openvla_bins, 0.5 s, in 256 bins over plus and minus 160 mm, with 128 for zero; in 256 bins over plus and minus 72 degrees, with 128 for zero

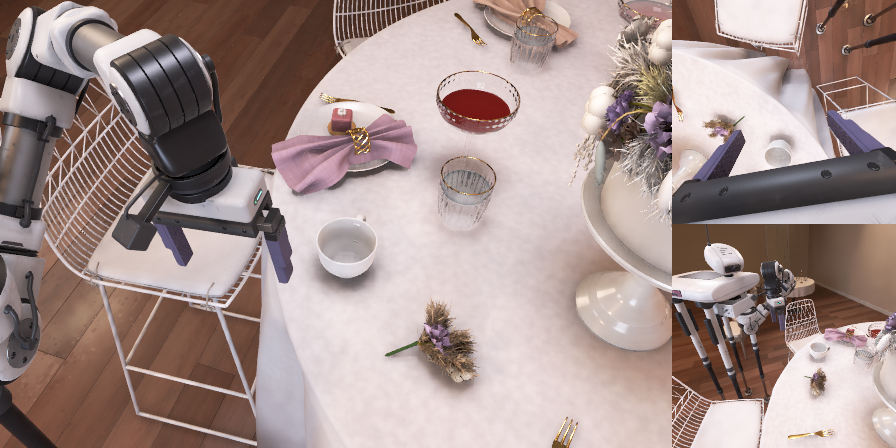R -111 40 642, 13 67 73, -95 -13 28, 110. Camera 715, 1 -66 -75

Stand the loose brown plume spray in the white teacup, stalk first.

221 151 144 113 93 74 255
